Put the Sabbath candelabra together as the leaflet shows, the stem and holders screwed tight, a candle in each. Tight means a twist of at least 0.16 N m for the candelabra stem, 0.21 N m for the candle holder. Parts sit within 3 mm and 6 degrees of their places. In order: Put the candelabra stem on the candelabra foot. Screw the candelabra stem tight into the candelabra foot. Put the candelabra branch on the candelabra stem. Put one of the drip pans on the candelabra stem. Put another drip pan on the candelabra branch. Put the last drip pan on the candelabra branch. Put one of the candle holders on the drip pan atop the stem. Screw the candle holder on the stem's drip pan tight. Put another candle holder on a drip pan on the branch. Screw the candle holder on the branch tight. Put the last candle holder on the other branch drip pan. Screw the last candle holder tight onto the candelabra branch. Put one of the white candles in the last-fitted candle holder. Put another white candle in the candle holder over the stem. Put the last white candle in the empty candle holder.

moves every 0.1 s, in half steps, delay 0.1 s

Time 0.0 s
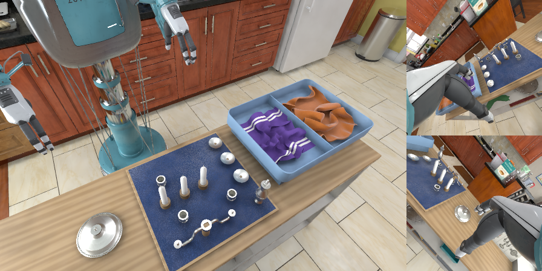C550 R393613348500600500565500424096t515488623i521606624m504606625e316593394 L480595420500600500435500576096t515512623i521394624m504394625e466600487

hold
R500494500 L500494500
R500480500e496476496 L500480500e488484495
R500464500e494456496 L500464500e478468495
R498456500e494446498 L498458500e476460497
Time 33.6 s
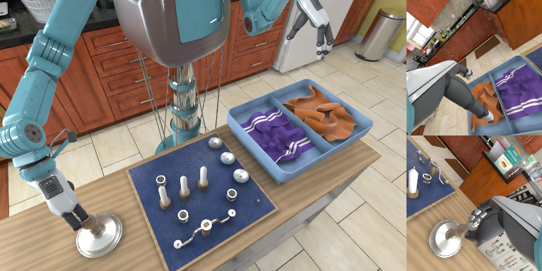C550 R423638305499600500566501425026t515526624i524567625m506567625e396581392 L578585413500600500431500572096t515512623i521394624m504394625e554592478

R500498498500414498500i500501500m500501500
R498496498500454498500t499512497i500494499m500494498
Rt502529489i498486495m499487494
R500500500t504538482i497481493m499482492
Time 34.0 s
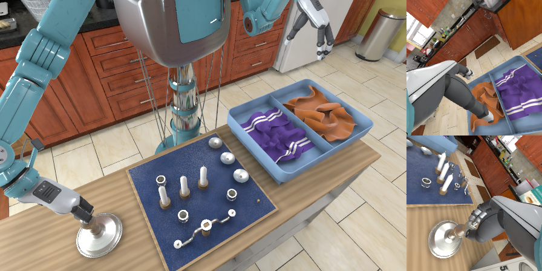C550 R423638304500600500593500464024t516528624i524566625m506566625e401574379 L578585413500600500431500572096t515512623i521394624m504394625e554592478

Rt504536483i497481493
R502498498500500500500t504536483i497480493m499482493
hold
hold
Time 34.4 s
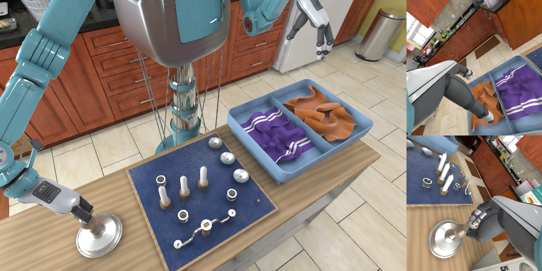C550 R423638305500600500594500465019t516530624i523565625m505564624e402574378 L578585413500600500431500572096t515512623i521394624m504394625e554592478

R500500500500546502500t504537482
R502502500500590502500t504536483m501484493e471548584
R502500502498608500500e488558591
R500500500498608498500t503534485i499482494m501486494
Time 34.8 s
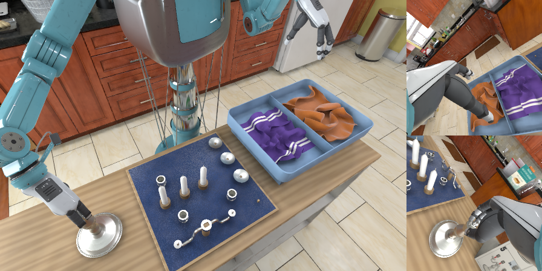C550 R423638305499600501572501431019t516530624i523564625m505563624e398578387 L578585413500600500431500572096t515512623i521394624m504394625e554592478

R502500502500610498500t503533486i499483494m500486494e540560558
R502502502500614500500t503531486i498484494m500487494
R502502500498618500500t503529488i497485495m500487494
R502502500498618500500t504528489i497486495m500488494
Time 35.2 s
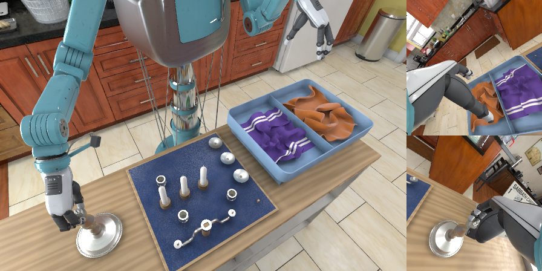C550 R424638305500600501501501400019t514530624i524564625m506564625e406591399 L578585413500600500431500572096t515512623i521394624m504394625e554592478

R502502500500618500500
R502502500500618502500t505527489
R502502500500618502500t505529488m499487495
R504502500500618502500t505527489i497487495
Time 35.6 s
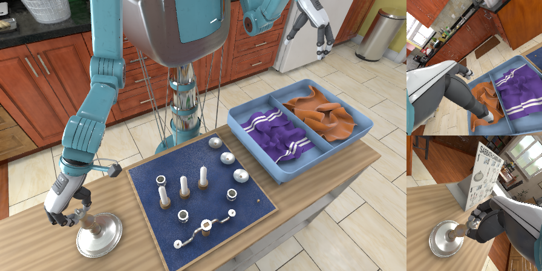C550 R424638305501600500425500434019t514530624i524564625m507564624e430597396 L578585413500600500431500572096t515512623i521394624m504394625e554592478

R502502500502618502500t502513496i499494498m499494498
R502502500502614502500t500499500i501500500m501500500
R502500500500550502500t500499500i500501500m501501500
R502500500500460500500t500498500i500502500m501502500e478528535
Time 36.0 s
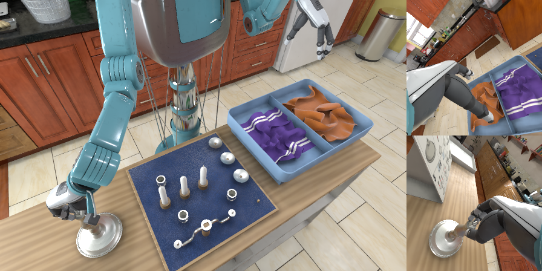C550 R424638304500600500400500507022t513528624i525565625m507566625e447587378 L578585413500600500431500572096t515512623i521394624m504394625e554592478

R500502502500402500500t501498500i499502500m500501500
R500500502500384500500t500496500i500503500m500503499
R498500500500384500500t501493500i500506500m499507500
R498500500500384500500t501495500e396518563
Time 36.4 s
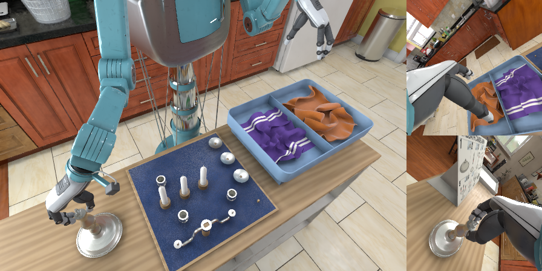C550 R424638305500600500418500443028t514525624i524568625m507569624e439595390 L578585414500600500431500572096t515512623i521394624m504394625e554592478

R498500500500384500500t501497501m499503501
R498500500500384498500m500499501
R498500500500384498500i499500500
R496500500500384498500t501502500m500499500
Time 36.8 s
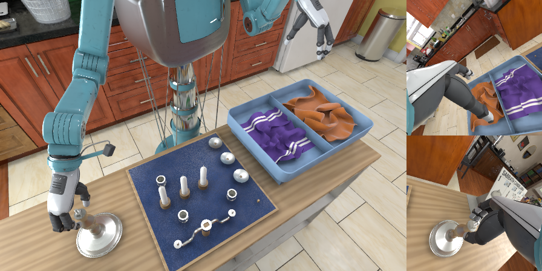C550 R424638305499600501489501401037t515521624i524573625m506573625e416596400 L578585413500600500431500572096t515512623i521394624m504394625e554592478

R496500498500388498500t500506500i499494501m500494500
R494498496500392496500t500506500i500489501
R496498496500394498500t500505500i500490500m500495500e486446429
R498498496502392498500t500505500m500494500
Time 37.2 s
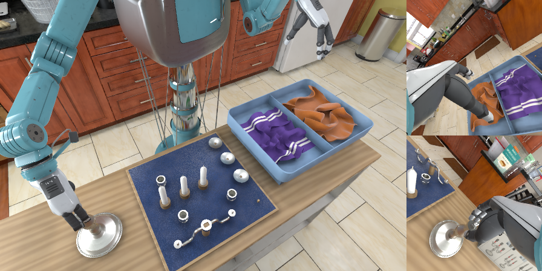C550 R424639305499600500557501418028t515525625i524568626m506568626e398582393 L578585413500600500431500572096t515512623i521394624m504394625e554592478

R498498498500432498500t500502500i500498499
R496496498500516498500t501514496i499492498m500494498
R498500502502580500500t502530489i498485495m499489494e488544569
R498498502500604500500t503532487i497483494m499488493e505560580
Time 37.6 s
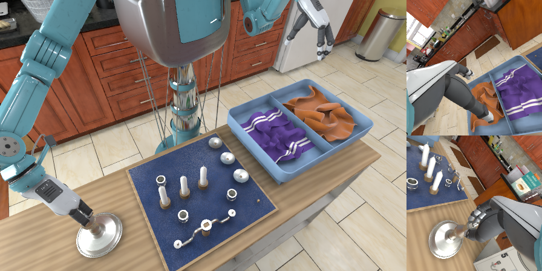C550 R424638305500600501580501439021t515528625i524563626m507565626e399577384 L578586413500600500431500572096t515512623i521394624m504394625e554592478

R500498500500608500500t504529489m499486494
R500498500498612500500t506530488i496482494m500484493e555560553
R500498500498616500500t506532486i497481493m500483493
R500498500500618500500t506530487m500484493
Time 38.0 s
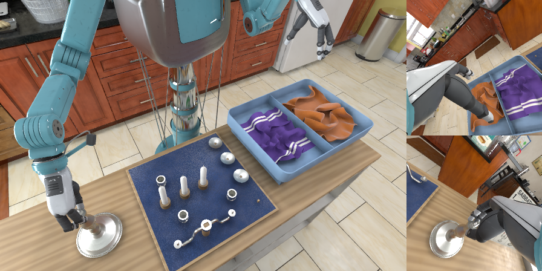C550 R424638305501600500513500401019t514530624i524563626m506565625e404590399 L578585413500600500431500572096t515512623i521394624m504394625e554592477

R500498500500618502500t505528489i497483494m499485494
R502498500500618502500t505525491i496484495m499486495
R502498500502618502500t505522492i496486495m499488495
R502498500502618502500t504519494i496487496m499490496
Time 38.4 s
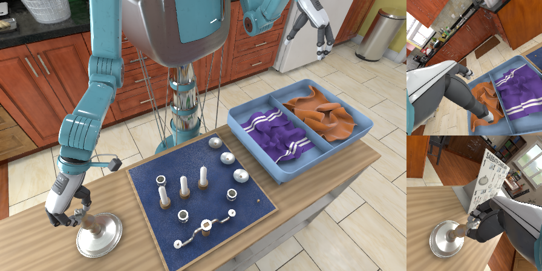C550 R424638305501600499443500418019t514530624i525563626m506565625e428598398 L578585413500600500431500572096t515512623i521394624m504394625e554592478

R502498500502618502500t503513496i497491497m500493497
R502498500502618502500t500504499i500497499m500498499
R502496500502596502500t499500500i501500500m501501500
R504498502502514502500t500499500i501502500m500502500
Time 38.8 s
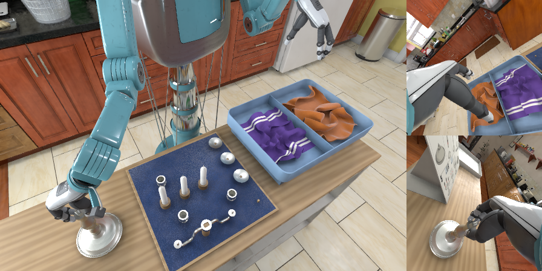C550 R424638304501600499401501489021t514528624i525563626m506565625e447589381 L578585413500600500431500572096t515512623i521394624m504394625e554592478

R502498502502432500500i500502500m500502500e468548560
R500500504500392500500t501498500i500503500m500502500
R500500502500384500500t500495500i499507500m500505500
R500500500500382500500t500493500i499509499m500506500e406530574
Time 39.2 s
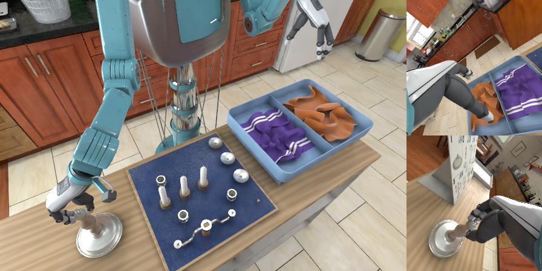C550 R424638305500600500407500464025t514527624i526566626m506568625e442594387 L578585414500600500431500572096t515512623i521394624m504394625e554592478

R498498498500382500500t501495500i498506499m500503500
R498500500500384500500t501498500i499502500
R498500500500384498500i499499500
R498500498500384498500
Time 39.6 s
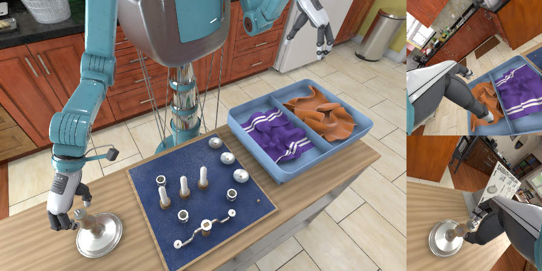C550 R424638305499600500476500403037t515521624i524573626m506572625e422597400 L578585413500600500431500572096t515512623i521394624m504394625e554591478

R496500496500384498500t500504500i500496500m500496500
R496498496502388498500t500510500i500491500m500491500e423434453
R496496496502394498500t500510500i500492500m500495500
R498498496500394498500t500504500i500494500m500494500
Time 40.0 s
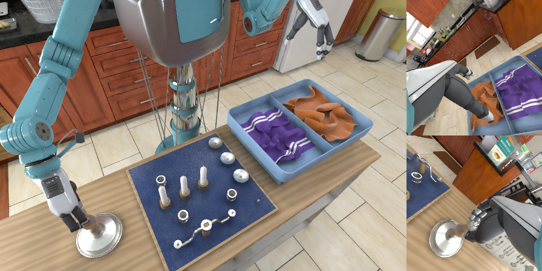C550 R424639305498600500555501417025t515527624i524567626m506567626e400586395 L578585413500600500431500572096t515512623i521394624m504394625e554592478

R498498498500394496500t500504499i499497499m500496499
R498494498500426496500t501520494i498490497m500489496
R498494498500468498500t503535485i497484494m499483492
Rt504540480i497481492m499480490
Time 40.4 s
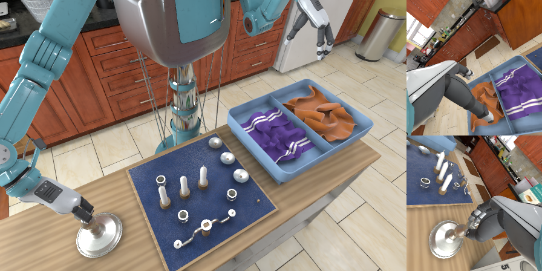C550 R424639305500600500593500464021t516529624i523564625m507565626e402576380 L578585413500600500431500572096t515512623i521394624m504394625e554592478

Rt503539481i497480492m499480490
R500496498500504500500t503536483i498480493
R500496498500536500500t501532486i498483494m499482492
R500498500500578502500t500525490i498487496m499486494e472536572
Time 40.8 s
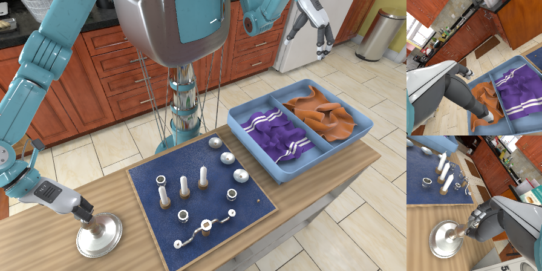C550 R423639305500600500592500462019t516530624i524563625m507565625e402575379 L578585413500600500431500572096t515512623i521394624m504394625e554592478

R500498500500604500500t500520493i498491497m499489496
R500498500500608498500
R500498500500608498500e528554560
R500498500500612500500t501519493
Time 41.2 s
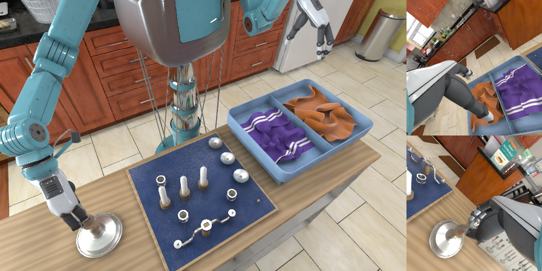C550 R424639305500600501552501415020t515530624i524564625m507565626e398583394 L578585413500600500431500572096t515512623i521394624m504394625e554591478

R500498500500616502500t502521493m499488495
R500498498498618502500t502524492i498489497m499486494
R498498500500618502500t503527490i497487496m499484493
R500498500500618502500t503529489
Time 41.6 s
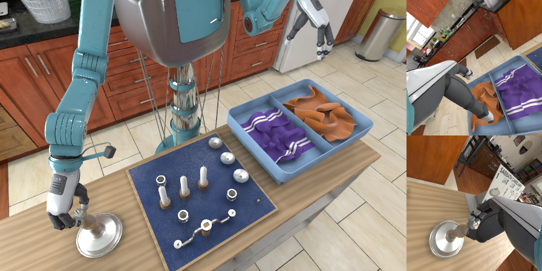C550 R424639305501600500463500407020t514529624i524563625m506565626e416595400 L578585413500600500431500572096t515512623i521394624m504394625e554592478

R500498500502618502500t503526490i498488496m499486494
R500496502502616502500t502522492i498490497m499488495
R500498502500616502500t501511497i499495499m500494498
R502498502500616502500t499500500i499500500m501500500
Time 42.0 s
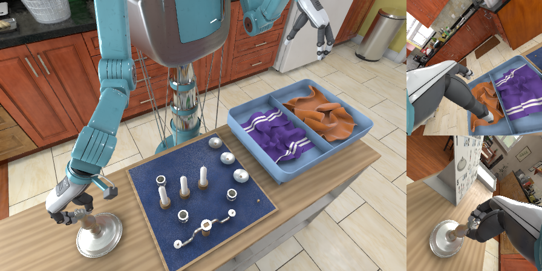C550 R424638304501600500406501467020t515530624i524563625m506565626e439594389 L578585413500600500431500572096t515512623i521394624m504394625e554592478

Rt500499500i500501500m500501500
R502498502502480500500t500499500i500501500m500501500
R500500504502418500500t501498500i500501500m500501500e456556571
R500500504500396500500t500497500i500502500m500502500
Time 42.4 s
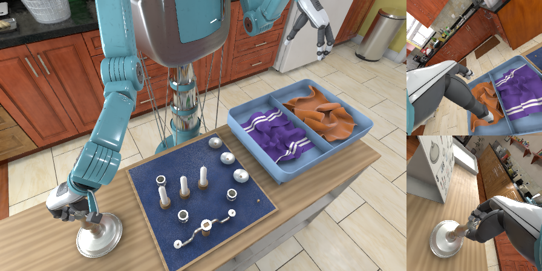C550 R424638304501600500401500489024t514528624i524566626m506567626e447588379 L578586413500600500431500572096t515512623i521394624m504394625e554592478

R500502502500392500500t500493500i499507499m500506499
R498502500500392500500t500494500i499507499m500505499
R498502500500392500500t501496500m500503499
R498500500500392500500i500501500e388492537
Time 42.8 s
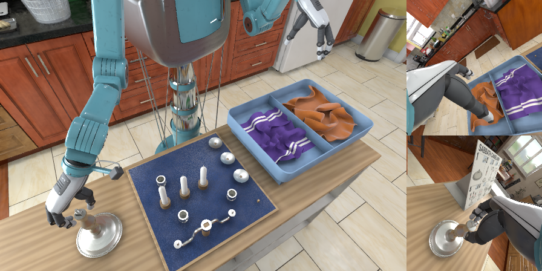C550 R424638305500600500430500429035t514522624i524571625m506572625e432597395 L578585413500600500431500572096t515512623i521394624m504394625e554592478

R498500500500392500500
R498500500500392498500
R496500500500392496500
R496500498502394498500e420434463
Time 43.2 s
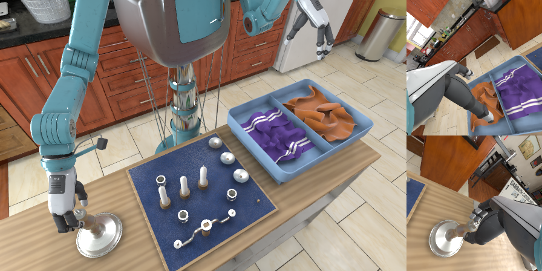C550 R424638305499600500511500401037t515521624i524573625m506572625e409593400 L578585413500600500431500572096t515512623i521394624m504394625e554592478

R496500496502396498500t500506500i500495500m500495500
R496500496500396498500t500511500i500490500m500489500
R498498496500400498500t500509498i500497499m500497499
R498498496502404498500t499500500i500499500m500499500
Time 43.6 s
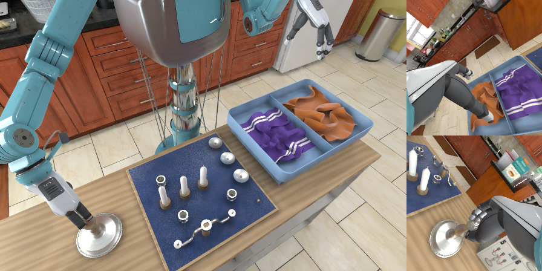C550 R424639305499600500577501436024t515528624i524566625m506567625e397580390 L578585413500600500431500572096t515512623i521394624m504394625e554592478

R498496496500414498500t500505499i500498500m500497499
R500494496500448498500t501521494i499489498m499488497
Rt504536485i498482494m499482493
Rt504540481i497481493m499481492
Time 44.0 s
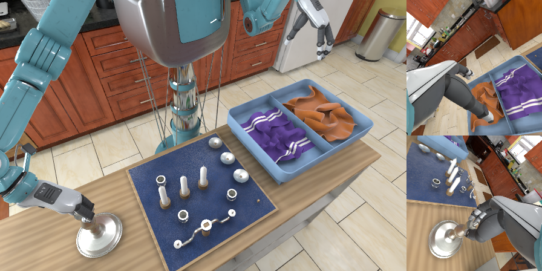C550 R424639305500600500598500480021t516528624i524564625m506564625e405572374 L578585413500600500431500572096t515512623i521394624m504394625e554592478

Rt504540481i497481493
R500498500500506500500m499481491
R500498500500530500500
R500498500500554500500t503537483m500483492
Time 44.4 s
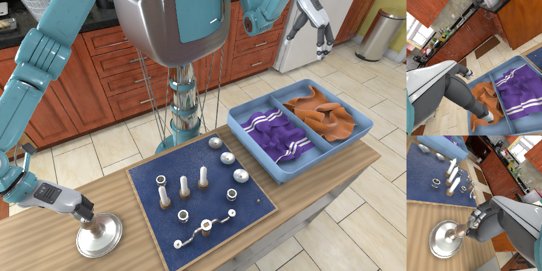C550 R423639305500600500597500476019t516530624i523564625m504563625e405572374 L578585413500600500431500572096t515512623i521394624m504394625e554592478

R498498498500566500500t502534485i498484494m501485493
R500498498500568500500t502531487i498485495m502486494e474530562
R500498500498568500500t501529488i498486495m501487494
R500498500498566500500t501527489i498487496m500488495
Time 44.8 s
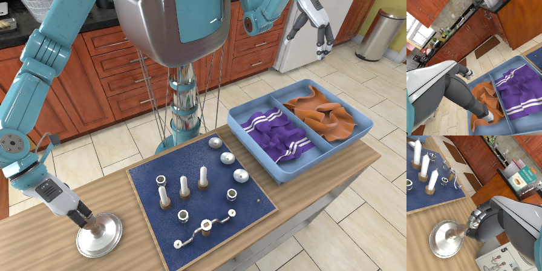C550 R424638305499600500576501435019t516529624i524564625m506564625e398578386 L578585413500600500431500572096t515512623i521394624m504394625e554592478

R500498500500566498500t501526490i498488496
R500498500500568498500t501525491m500488495
R500498500500568500500t501524491i498489496
R500498500500568500500e542542525
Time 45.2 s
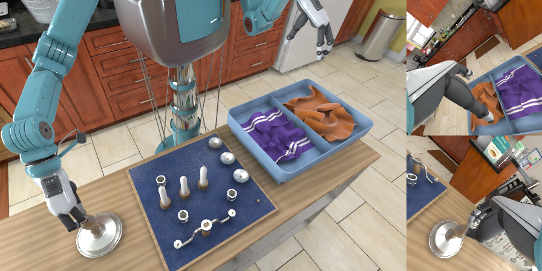C550 R424638305500600500537500407020t515530624i524564625m506564625e397583396 L578585413500600500431500572096t515512623i521394624m504394625e554592478

R500498500500568500500i498489497
R502498500500566500500t503526490i498488496m499487494
R500498500500566500500t504528489i498487496m499485494
R500498502500568500500
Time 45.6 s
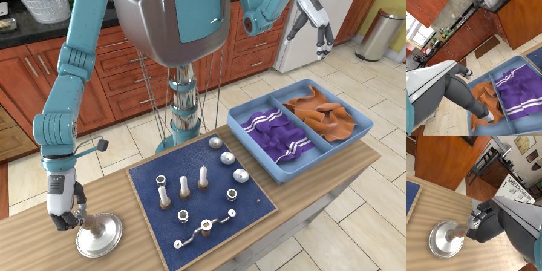C550 R424638305501600500489500401020t514530624i524564625m507565625e407592400 L578585413500600500431500572096t515512623i521394624m504394625e554592478

R500498500500568502500
R500498500502566502500
R500498500502566502500
R500498500500566500500t504526490i497488496m499486494
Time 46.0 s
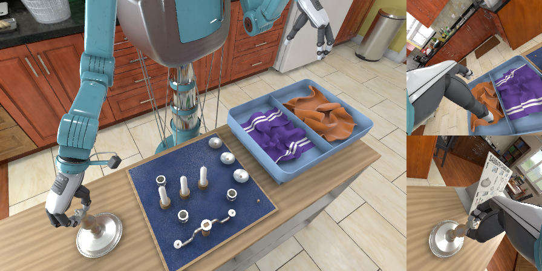C550 R424638305501600500443500418019t515530624i525563625m507565625e422596398 L578585413500600500431500572096t515512623i521394624m504394625e554592478

R502498502500566500500
R502500502500566502500
R502500500502566502500
R502498500502566500500
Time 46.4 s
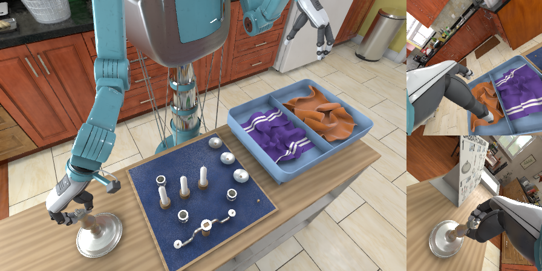C550 R424639305500600499411500454020t515530624i524564625m507565625e435595391 L578585413500600500431500572096t515512623i521394624m504394625e554592478

R502500500500566500500
R500500500500566500500
R500500500500566500500
R500500500502564500500
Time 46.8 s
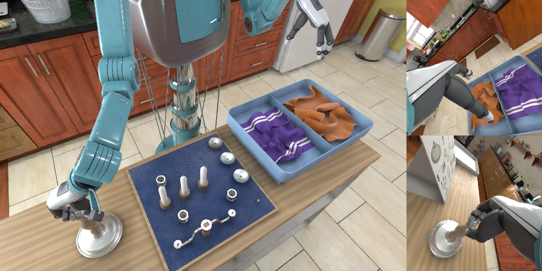C550 R424639305500600499400500495020t515530624i524564625m507565625e445588380 L578585413500600500431500572096t515512623i521394624m504394625e554592478

R500500500502550500500
R502500502500532500500
R502500502500516500500t506526490
R500500500500492500500
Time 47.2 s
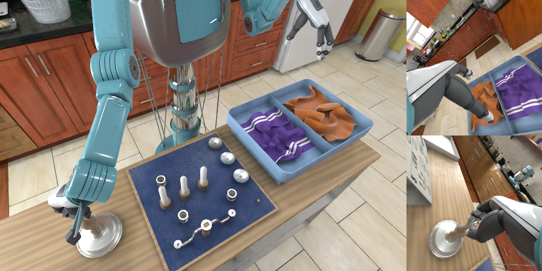C550 R424639304499600500405500531019t513530624i524563625m507565625e448578369 L578585413500600500431500572096t515512623i521394624m504394625e554592478

hold
hold
R500500500
hold
Rt504515496i498493498m499492497
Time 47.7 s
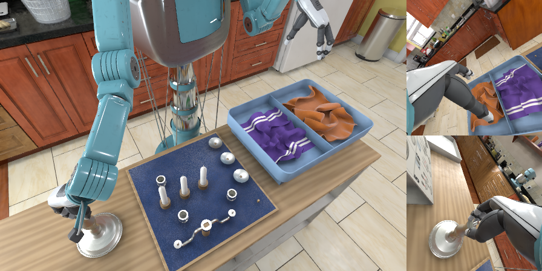C550 R424639304499600500404499527020t515530624i524564625m507565625e448579370 L578585413500600500431500572096t515512623i521394624m504394625e554592478

Rt500501500i500499500m500499500
Rt500499500i500501500m500501500
Rt500499500i500502500m500502500
Rt500499500i500502500m500502500
Rt500498500i500502500m500502500
Rt501493500i500507500m500506500
Rt501494500i499506500m500505500
Rt501496500i499504500m500503500
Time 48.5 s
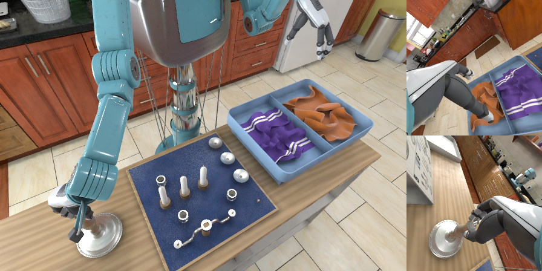C550 R424639304500600500404500528032t514524624i525570625m507571626e447579370 L578585413500600500431500572096t515512623i521394624m504394625e554592478

hold
R500500500500486500500
R500500500500460498500
R500502502502438498500
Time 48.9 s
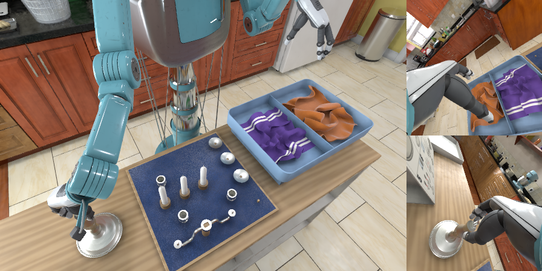C550 R424638304500600500402500520036t515521624i524572625m507572626e447580371 L578585413500600500431500572096t515512623i521394624m504394625e554592478

R498500502500428500500
R500500502500440500500
R500500502500468500500
hold
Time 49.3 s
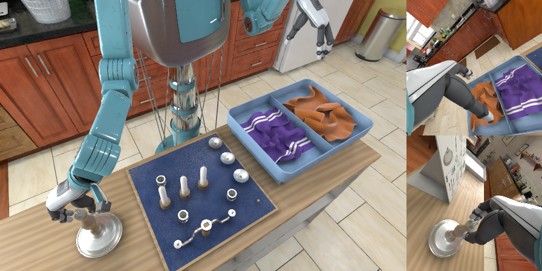C550 R424638305500600500403500476036t515521624i524572625m507572626e443591383 L578585413500600500431500572096t515512623i521394624m504394625e554592478

hold
hold
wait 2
R498502500
hold
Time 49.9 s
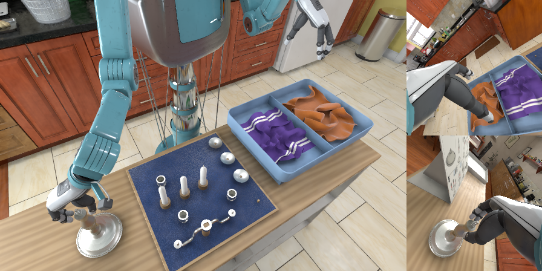C550 R424639305500600500403500475036t515521624i524572625m507572626e442592384 L578585413500600500431500572096t515512623i521394624m504394625e554592478

R498502500
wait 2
R502500500t500503500i500498500m500497500
Rt500509500i500492500m500492500
R502502500t500513500i500488500m500487500
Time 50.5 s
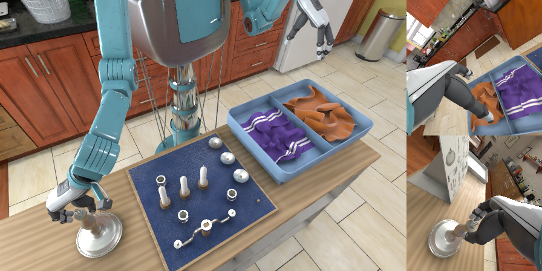C550 R424639305500600500403500475035t515522624i524572625m507572626e442592384 L578585413500600500431500572096t515512623i521394624m504394625e554592478

R500502500500502500500t500509500i500491500m500492500
R502502500500508500500t501510497i499496498m499495497
R502506500500514500500t503526489i498490495m499489493
R502506500500518500500t505539480i497482492m499482490
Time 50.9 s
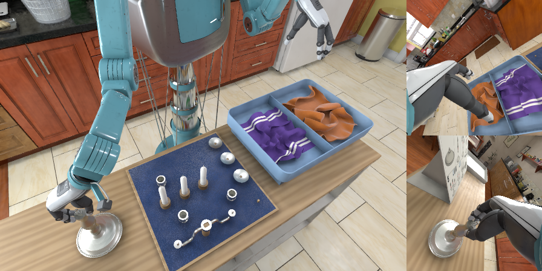C550 R424639305500600500403500478022t515528625i524565626m507565626e442591384 L578585413500600500431500572096t515512623i521394624m504394625e554592478

R500504500500520500500
R500502500500520500500t507537482i497480493m499480491
R500502500500518500500
R498502502500518500500
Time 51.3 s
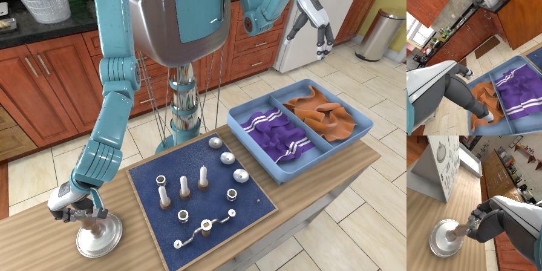C550 R424639305500600500400500491019t512531623i525564625m507565625e445589380 L578585413500600500431500572096t515512623i521394624m504394625e554592478

R500502502500520500500
R500502502500520500500
R500502502502520500500t511537481
R500502502502518500500
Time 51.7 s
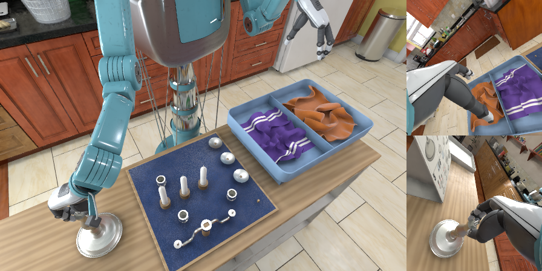C550 R424639304500600500400500504018t510531623i525563625m508566625e446586377 L578585413500600500431500572096t515512623i521394624m504394625e554592478

R500502502500518500500
R500502502500516500500t513537481m497479490
R500502502500516498500
R498502502500516498500
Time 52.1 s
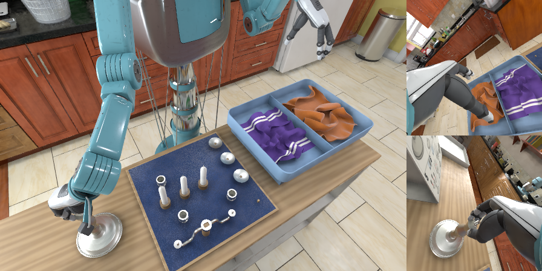C550 R424639304500600500401500515018t510531623i525563625m508566625e447583373 L578585413500600500431500572096t515512623i521394624m504394625e554592478

R498502502500516500500t514537482
R498502502502516500500
R498502502502516500500
Rt515537481i495480492m502482491
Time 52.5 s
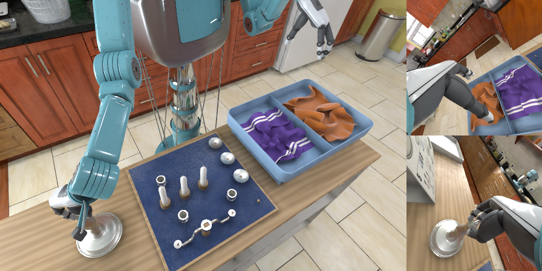C550 R424640304500600500403500526017t510532623i526563625m504564624e448579370 L578585413500600500431500572096t515512623i521394624m504394625e554592478

hold
hold
hold
R498500500t512529488i496484494m499486494
